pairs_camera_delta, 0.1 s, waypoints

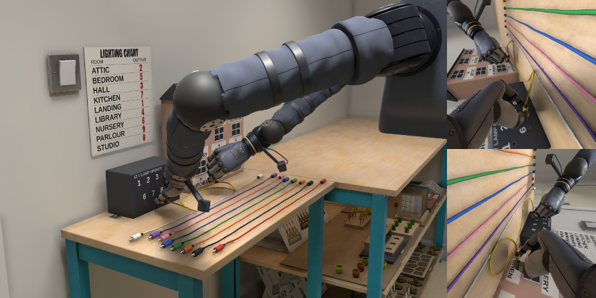R -34 88 1404, -64 55 54, -54 18 -82, 1, tips 15 35 124, 16 57 126, 7 44 67, -10 41 60, -21 40 54. L -158 126 1236, -67 52 53, -51 19 -84, 0, tips 16 -36 124, 16 -58 126, 7 -44 67, -10 -42 60, -21 -40 54. Base. Camera 1199, -1 -98 -21

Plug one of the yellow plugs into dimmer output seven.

R: position x=+0 y=+0 z=+0 grip=-1 thumb thumb_x=+1 thumb_y=+5 thumb_z=-1 index index_x=+0 index_y=-5 index_z=-1 middle middle_x=+0 middle_y=-1 middle_z=-1 ring ring_x=+0 ring_y=+0 ring_z=+0 little little_x=+0 little_y=+0 little_z=-1 | L: position x=-2 y=-1 z=+1 rotation rx=-0.3 ry=+0.3 rz=-0.2 grip=-1 thumb thumb_x=+0 thumb_y=-7 thumb_z=-2 index index_x=+1 index_y=+6 index_z=-1 middle middle_x=+0 middle_y=+0 middle_z=+0 ring ring_x=+0 ring_y=+0 ring_z=+0 little little_x=+0 little_y=+0 little_z=+0 | base forward=+0 left=+0 turn_left=+0.0
